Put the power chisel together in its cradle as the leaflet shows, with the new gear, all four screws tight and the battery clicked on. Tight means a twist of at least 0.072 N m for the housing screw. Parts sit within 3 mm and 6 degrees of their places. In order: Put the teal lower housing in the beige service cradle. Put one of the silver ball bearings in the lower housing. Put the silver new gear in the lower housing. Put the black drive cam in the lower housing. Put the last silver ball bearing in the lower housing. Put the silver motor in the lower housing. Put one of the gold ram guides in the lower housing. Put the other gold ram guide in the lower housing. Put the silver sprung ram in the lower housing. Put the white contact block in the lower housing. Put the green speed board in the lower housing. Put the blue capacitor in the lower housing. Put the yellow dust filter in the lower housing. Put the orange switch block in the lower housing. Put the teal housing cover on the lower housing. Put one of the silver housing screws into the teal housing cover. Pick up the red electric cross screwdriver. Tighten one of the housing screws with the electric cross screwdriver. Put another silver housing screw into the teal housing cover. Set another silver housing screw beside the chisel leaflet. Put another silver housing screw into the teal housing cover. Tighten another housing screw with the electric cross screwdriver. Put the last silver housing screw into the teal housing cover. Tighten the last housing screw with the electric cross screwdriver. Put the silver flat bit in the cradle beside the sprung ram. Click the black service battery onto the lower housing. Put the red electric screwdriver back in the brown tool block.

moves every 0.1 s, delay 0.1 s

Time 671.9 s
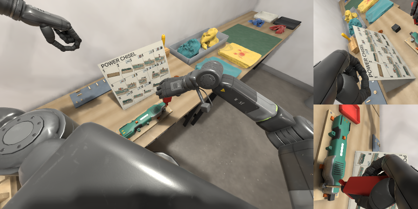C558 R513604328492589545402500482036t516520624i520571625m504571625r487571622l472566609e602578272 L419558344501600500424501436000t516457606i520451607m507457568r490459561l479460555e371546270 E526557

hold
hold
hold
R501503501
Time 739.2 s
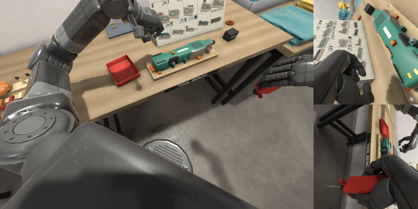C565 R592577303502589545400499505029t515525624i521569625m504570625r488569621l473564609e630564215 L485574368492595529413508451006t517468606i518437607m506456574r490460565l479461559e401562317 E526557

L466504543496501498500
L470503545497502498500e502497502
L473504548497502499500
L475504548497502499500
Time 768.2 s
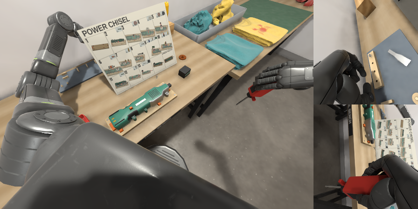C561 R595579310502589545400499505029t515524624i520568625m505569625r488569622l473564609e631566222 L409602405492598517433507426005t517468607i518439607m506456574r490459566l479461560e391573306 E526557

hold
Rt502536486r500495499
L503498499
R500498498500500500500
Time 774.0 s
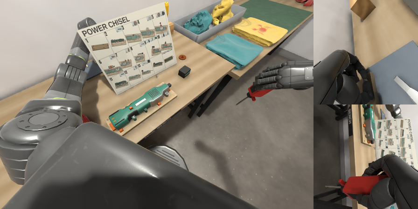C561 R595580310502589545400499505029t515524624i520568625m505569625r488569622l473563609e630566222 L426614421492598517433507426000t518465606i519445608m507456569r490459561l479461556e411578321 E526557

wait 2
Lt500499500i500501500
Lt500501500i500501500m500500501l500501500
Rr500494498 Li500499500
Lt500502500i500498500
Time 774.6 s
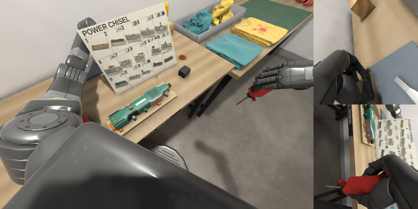C561 R595580310502589545400499505029t515524624i520568625m505569625r488568622l473563609e630566222 L426614421492598517433507426000t517465606i519444608m507456569r490459561l479461556e411578321 E526557

Lt500503501i499497500
hold
Lt500503501
Li500498500
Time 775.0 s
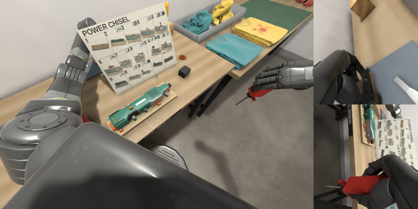C561 R595580310502589545400499505029t515524624i520568625m505569625r488568622l473563609e630566222 L426614421492598517433507426003t517467606i518442607m507456569r490459561l479461556e411578321 E526557

hold
Lt500503501
Li500501500
L499500500i500501500
Lt500500501i499499500m499500505r500500505l500500504
Li500500499
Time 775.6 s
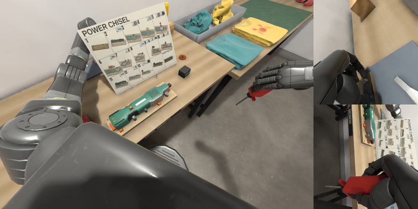C561 R595580310502589545400499505029t515524624i520568625m505569625r488568622l473563609e630566222 L426614422492598517433507426004t518468606i518441607m506457570r491460562l479461557e411578321 E526557

Lt500498499i500498500m500500502r500500502l500500502
Lt500499500m500500501r500500501l500500501
Li500499501m500500501
hold
Lt500500502
Lt500496501i500504500
L499499499
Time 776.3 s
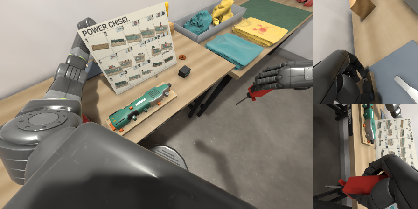C561 R595580310502589545400499505029t515524624i520568625m505569625r488568622l473563609e631566222 L426614422492598517433507426003t518466606i518440608m506457574r491460566l479461560e411578322 E526557

Li500505500
Lt500503500i500501500
Lt500501499i500501499m500500499r500500499l500500499
Lt500500499m500500497r499500497l500500498
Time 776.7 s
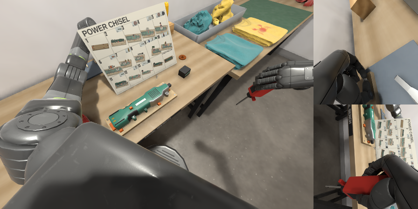C561 R595580310502589545400499505029t515524624i520568625m505569625r488568622l473563609e630566222 L426614422492598517433507426000t518465606i518443608m506457574r491460566l479461560e411578321 E526557

Li500502499l501500497
Lt500499500m500500497r500500497
Lm500500497r500499498l500499498
Lt500499500r500499498
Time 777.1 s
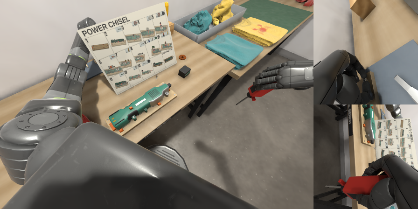C561 R595580310502589545400499505029t515524624i520568625m505569625r488568622l473563609e631566222 L426614421492598517433507426000t518465605i519443607m506457570r490459562l479461556e411578321 E526557

Ll500499499
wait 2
Rt501536487i499479494r501495499l500500499
hold
L500497499
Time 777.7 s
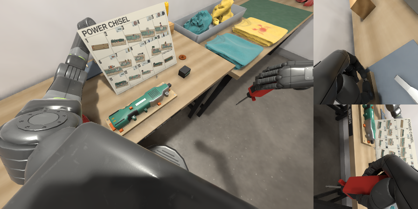C561 R595580310502589545400499505029t514524624i519568626m505569625r488568622l472563608e631566222 L426614421492598517433507426000t518464605i519443607m506457569r490459561l479460555e411578321 E526557

L500495499
Rt501536486m501487495l501501501 L500494499t500498500
L500494499
L500494498
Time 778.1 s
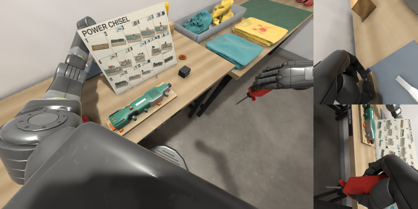C561 R595580310502589545400499505029t514524624i519568626m505569625r488569622l472564609e631566221 L426613421492598517433507426000t517464606i519443607m506457569r490459561l479460555e411577321 E526557

L500494498
Ri501480493l500499500
Li500502500
hold
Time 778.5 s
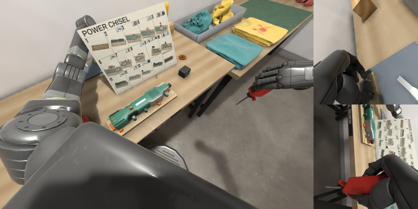C561 R595580310502589545400499505029t514524624i520568626m506569625r488569622l472564610e631566222 L426612421492598517433507426000t517464606i519443607m506457569r490459561l479460555e411577321 E526557

hold
L500495499
L500491499i500502499
Rt503536486m500488495l501501500 L500489499t500499500
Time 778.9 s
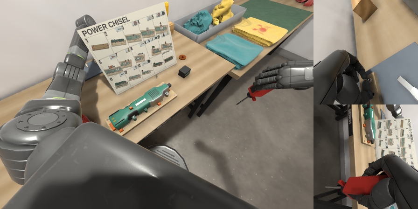C561 R595580310502589545400499505029t514524624i520568626m506569625r488569622l472564610e631566221 L425610421492598517433507426000t518463606i519445607m506457569r490459561l479460555e411576321 E526557

L500489497t500499501i500501501m500500506r500501505l500501504
L494485491500499500500t500496501i500504501
Rl501499500 L485482484500497500500
L473484475500495500500t500496500
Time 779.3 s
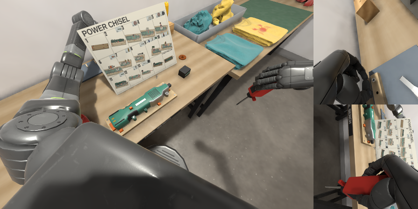C561 R595580310502589545400499505029t514524624i520568626m506569625r488569622l473565610e630566221 L423605418491598517435507425000t518460607i519448609m506457574r490460565l479461559e406575319 E526557

L466489467500493500500t500498498i500503498m500499500
L463490464500493500500t500498498i501503498m500500498r500500498l500500498
L464490464499494499500m500500497r500500497
L468490464499499499500m500500497l501500497
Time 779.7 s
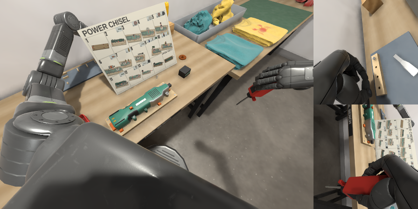C561 R595579310502589545400499505029t514524624i520568626m506569625r488569622l473564610e631566222 L409601405490598516442507419000t517460606i519448608m506457572r490460564l478461558e390573305 E526557

L471490463500504500500m500500497r500499498l501499498e474494467
L472488461500507500500
L471489459499507500500
L475488456499506500500r500500499
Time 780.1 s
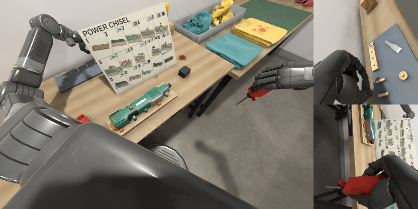C561 R595580310502589545400499505029t514524624i520568626m506569625r488569622l473564610e631566222 L397597389491598517436508423000t517460606i520448608m506457570r490459562l479460556e381574291 E526557

Rt504537485m499488495 L482490454499504500500
L489490451499502500500
L495490448499501500500
L498493455
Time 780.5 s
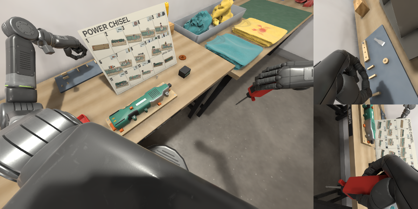C561 R595580310502589545400499505029t515524624i520568626m505569625r488568622l473564610e631566222 L392592370492598518433508426000t517460606i520448608m506457570r490459562l479460556e381585280 E526557

L499497466e500513480
L500499481
L500500493
hold
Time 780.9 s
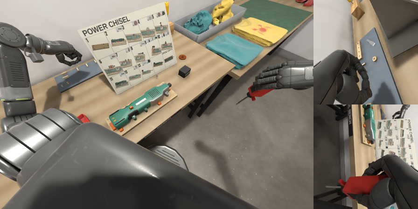C561 R595579310502589545400499505029t515524624i520568626m505569625r488568622l473564610e631566222 L392591361492598517433508426000t517460606i520448608m506457570r490459561l479460556e381588274 E526557

hold
hold
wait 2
L502499500
hold
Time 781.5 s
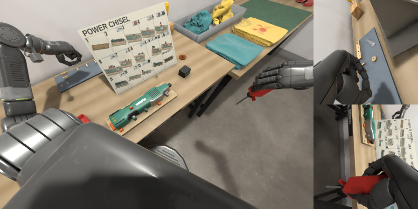C561 R595579310502589545400499505029t515524624i520568626m505569625r488568622l473564610e631566222 L392592361492598517433507426000t517460606i520448608m506457570r490459561l479460556e381588274 E526557

hold
hold
L500501512
L501504527t500501500i499498499m500500501r500500501l500500501
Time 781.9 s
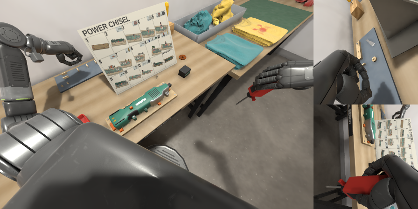C561 R595579310502589545400499505029t515524624i520568626m505569625r488568622l473564610e631566222 L392592363492598517433507426000t517460606i520448608m506457570r490459561l479460556e381588275 E526557

L503507541t500506500i499493500m500500503r500500502l500501502
Rt502536486i500479493 L505509548t500508501i498491500m500500502r500500503l500501503
L510510550501498500500t500506500m500500502
L516511546501496500500m500500502r500500502l500500502
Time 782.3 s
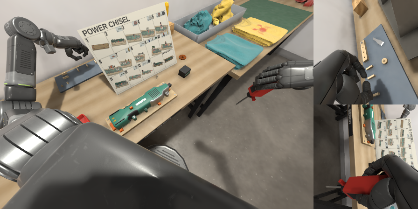C561 R595579310502589545400500505029t515524624i520568626m505569625r488568622l473564610e631566222 L394596381492598516434507425003t517467607i518440608m507457572r490459564l479461558e380578286 E526557

L522510540501495500500t500501500
L525507533501494500500i500499500r500501501
L526506529501494500500
L524506528502495500500
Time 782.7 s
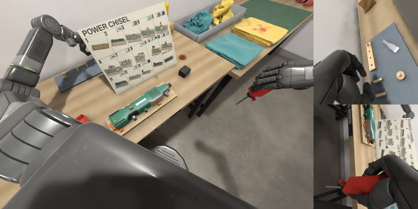C561 R595579310502589545400500505029t515524624i520568626m505569625r488568622l473564610e631566222 L404601397490598515440506420005t517467606i518438608m507457574r490460566l479461560e382568296 E526557

L523506529502496500500e525517527
L528506531501500500500
L535506534501504500500
L538507535501507500500
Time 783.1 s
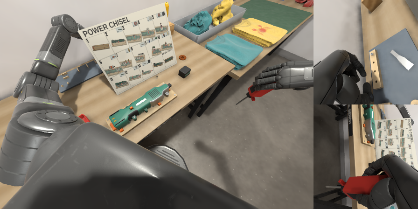C561 R595580310502589545400500505029t515524624i520568626m505569625r488568622l473564610e631566222 L416604411491598516439507421005t517467606i518438608m507457574r490460566l479461560e395575310 E526557

L538510534501508500500
L531512527501507500500
L519514516
L508511506
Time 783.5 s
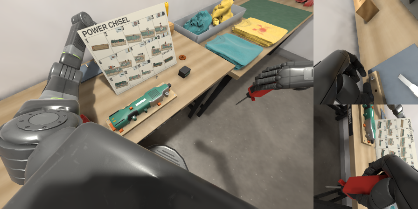C561 R595580310502589545400499505029t515524624i520568626m505569625r488568622l473564610e630566221 L425609420492598516433507426005t517467606i518438608m507457574r490460566l479461560e409576321 E526557

hold
hold
hold
hold
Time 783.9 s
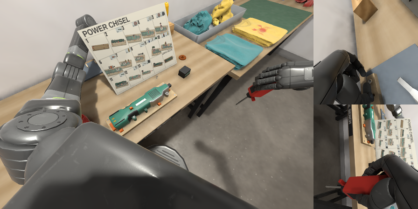C561 R595580310502589545400499505029t515524624i520568626m505569625r488568622l473564610e631566222 L426611421492598517433507426005t517467606i518438608m507457574r490460566l479461560e410576321 E526557

hold
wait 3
L499501499
L498504499
L499506499
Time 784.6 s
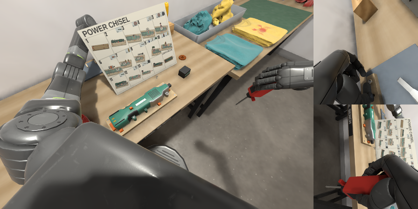C561 R595580310502589545400499505029t515524624i520568626m505569625r488568622l473564610e631566222 L426611421492598517433507426005t517467606i518438608m507457574r490460566l479461560e410577321 E526557

L499505499
L500503499
L500502499
hold
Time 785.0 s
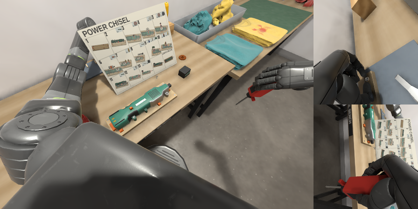C561 R595580310502589545400499505029t515524624i520568626m505569625r488568622l473564610e631566222 L426614421492598517434508426005t517467606i518438608m507457574r490460566l479461560e411577321 E526557

hold
hold
L501500498
L502500498
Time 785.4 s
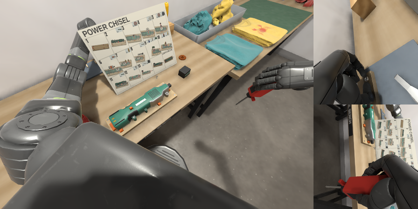C561 R595580310502589545400499505029t515524624i520568626m505569625r488568622l473564610e631566222 L425614421492598517434508426005t517467606i518438608m507457574r490460566l479461560e411578321 E526557

Lt501501500
hold
hold
L501499498t501501501
L502500497
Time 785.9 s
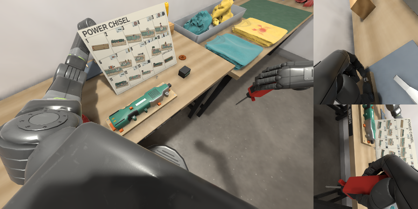C561 R595580310502589545400499505029t515524624i520568626m505569625r488568622l473564610e631566222 L426614421492598517433507426005t517468606i518438608m507457574r490460566l479461560e411578321 E526557

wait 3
L500499499t501501502
Lt501498501i500503500
Rt501536486m500488496r500494498l502500499 Lt500496501i500505500
Li501505500
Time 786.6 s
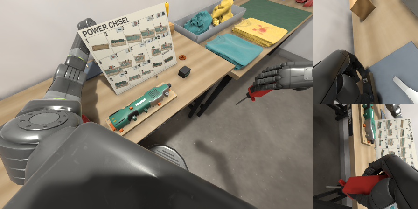C561 R595580310502589545400499505029t515524624i520568626m505569625r488568622l473564610e631566222 L426614421492598517433507426004t518467607i518440608m507457574r490460566l479461560e410578321 E526557

Lt500497500i501505500
Rr500495498l501501500 L500500500t500498500i501505500
Lt500502499i500501499
Lt501501498i500501498m500500498r500499498l500500498
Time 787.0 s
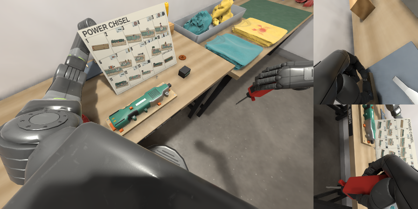C561 R595580310502589545400499505029t515524624i520568626m505569625r488568622l474564609e630566222 L426614421492598517433508426000t517464607i519445608m507457574r490460566l479461560e411578321 E526557

Lt501499499i500502499m500500497r500500497
Lt501498500m500500497r500500497l500500497
Lm500500497r500500497
hold
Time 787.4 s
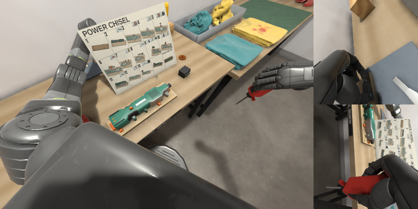C561 R595580310502589545400499505029t514524624i520568626m505569625r488569621l474565609e631566222 L426614421492598517433508426000t518465606i519445608m507457571r490460563l479461557e411578321 E526557

Rr500496499l500501500 Lt500498499r500499498l500499498
hold
hold
Lt500499500i500501500
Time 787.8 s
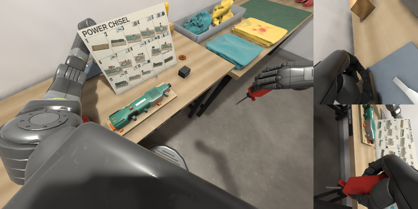C561 R595580310502589545400499505029t514524624i520568626m505569625r488569622l473565609e630566222 L426614421492598517433508426000t518464606i519445608m507457569r490459560l478460555e410578321 E526557

Lt500501500i500501500r500500501l500501501
Li500499500
Lt500502500i500498500
Lt500503501i499497500
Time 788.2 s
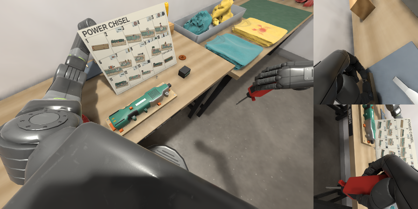C561 R595580310502589545400499505029t514524624i520568626m505569625r488569622l473565609e630566222 L426614421492598517433507426000t517466606i519444607m507457569r490459561l478461556e410578321 E526557

Lt500503500
hold
Lt500502501
Li500499500
L499499500
hold
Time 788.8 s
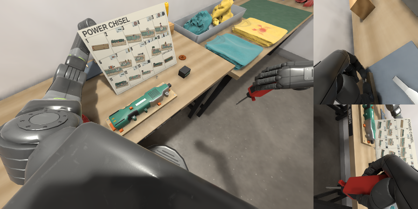C561 R595580310502589545400499505029t514524624i520568626m505569625r488569622l473565609e631566222 L426614421492598517434507426004t517468606i518442607m507457569r490459561l478461556e411578321 E526557

hold
hold
Rt503536486
Lt500502501
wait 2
L499499499
L498499499
hold
